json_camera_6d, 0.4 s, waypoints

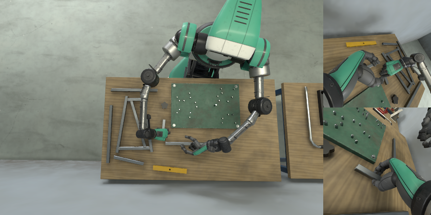R 9 156 1173, 5 5 100, 99 9 -6, 14, tips 15 33 124, 24 62 125, 6 62 125, -10 41 57, -22 41 51. L 135 198 1003, -73 -44 52, 34 -90 -29, 44, tips 15 -17 124, 24 -77 126, 6 -76 125, -10 -40 66, -22 -39 60. Base. Camera 1200, 0 -12 -99
{"right": {"position": [0.009, 0.156, 1.173], "rotation": [0.094, -0.994, 0.049, 0.994, 0.091, -0.058], "gripper": 0.014, "thumb": [0.015, 0.033, 0.124], "index": [0.024, 0.062, 0.125], "middle": [0.006, 0.062, 0.125], "ring": [-0.010, 0.041, 0.057], "little": [-0.022, 0.041, 0.051]}, "left": {"position": [0.135, 0.198, 1.003], "rotation": [-0.589, 0.037, -0.807, 0.338, -0.896, -0.287], "gripper": 0.044, "thumb": [0.015, -0.017, 0.124], "index": [0.024, -0.077, 0.126], "middle": [0.006, -0.076, 0.125], "ring": [-0.010, -0.040, 0.066], "little": [-0.022, -0.039, 0.060]}, "base": [0.000, 0.000, 0.000]}

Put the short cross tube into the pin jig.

{"right": {"position": [0.011, 0.149, 1.106], "rotation": [0.094, -0.994, 0.049, 0.994, 0.091, -0.058], "gripper": 0.000, "thumb": [0.017, 0.060, 0.112], "index": [0.022, 0.049, 0.120], "middle": [0.005, 0.049, 0.119], "ring": [-0.010, 0.043, 0.056], "little": [-0.021, 0.041, 0.051]}, "left": {"position": [0.134, 0.198, 1.003], "rotation": [-0.589, 0.036, -0.807, 0.338, -0.896, -0.287], "gripper": 0.044, "thumb": [0.015, -0.017, 0.124], "index": [0.024, -0.077, 0.126], "middle": [0.007, -0.076, 0.125], "ring": [-0.010, -0.040, 0.066], "little": [-0.021, -0.039, 0.059]}, "base": [0.000, -0.001, 0.000]}
